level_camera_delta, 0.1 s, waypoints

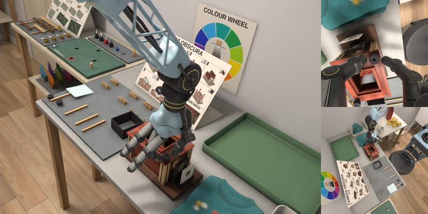R 79 620 617, 0 100 0, -91 0 -42, 31, tips 0 -29 176, 30 125 157, 0 26 178, -30 125 157. Camera 768, 6 59 81, 100 -10 0

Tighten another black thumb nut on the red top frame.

R500502500500502500489t500505500i500501500m500495500r500500500
